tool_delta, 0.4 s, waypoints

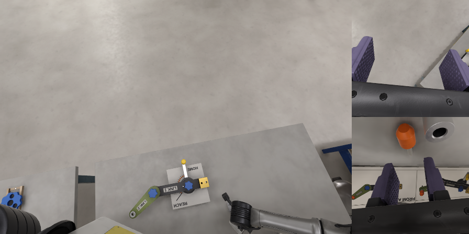R 292 830 -178, 31 88 -35, 75 0 66, 38. L -381 110 214, 44 62 65, 70 21 -68, 94. Base. Head 20 69. Camera 898, 0 93 36, 100 0 0

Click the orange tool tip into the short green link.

R515500543501500502483 L500500500 B500500500
